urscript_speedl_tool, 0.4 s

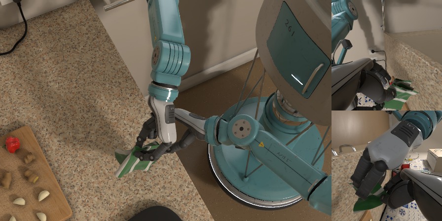R -11 1052 419, -62 72 -30, 50 7 -87, 1, tips 16 41 123, 21 56 124, 4 56 125. L 33 1086 450, -70 62 -36, 50 7 -86, 28, tips 15 -25 124, 21 -69 126, 4 -68 125. Camera 2094, 4 90 44, 100 -4 0

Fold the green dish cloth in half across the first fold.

speedl(in_tool([0.000, 0.000, 0.000, 0.00, 0.00, 0.00]), a=5) # right
rq_move(255) # right
set_thumb([0.000, 0.000, 0.000]) # right
set_index([0.000, 0.000, 0.000]) # right
set_middle([0.000, 0.000, 0.000]) # right
speedl(in_tool([0.000, 0.000, 0.000, 0.00, 0.00, 0.00]), a=5) # left
rq_move(180) # left
set_thumb([0.000, 0.000, 0.000]) # left
set_index([0.000, 0.000, 0.000]) # left
set_middle([0.000, 0.000, 0.000]) # left
